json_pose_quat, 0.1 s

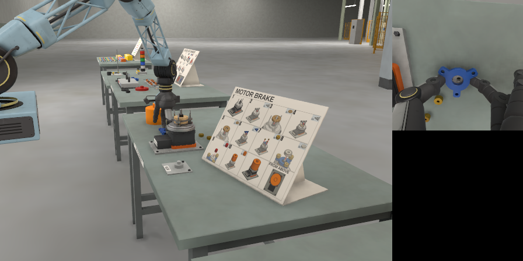R 707 371 28, 0 0 -100, 12 99 0, 53, tips 0 -39 176, 30 122 159, 0 37 178, -30 122 159. Base. Camera 186 -1097 472, 40 87 -28, 91 -42 0
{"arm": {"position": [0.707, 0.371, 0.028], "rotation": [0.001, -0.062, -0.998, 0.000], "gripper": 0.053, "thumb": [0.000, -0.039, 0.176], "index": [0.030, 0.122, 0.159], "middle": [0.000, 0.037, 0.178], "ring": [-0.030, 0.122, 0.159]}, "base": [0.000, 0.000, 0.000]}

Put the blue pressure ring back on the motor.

{"arm": {"position": [0.707, 0.371, 0.027], "gripper": 0.037, "thumb": [0.000, -0.020, 0.171], "index": [0.030, 0.114, 0.165], "middle": [0.000, 0.008, 0.169], "ring": [-0.030, 0.114, 0.165]}}
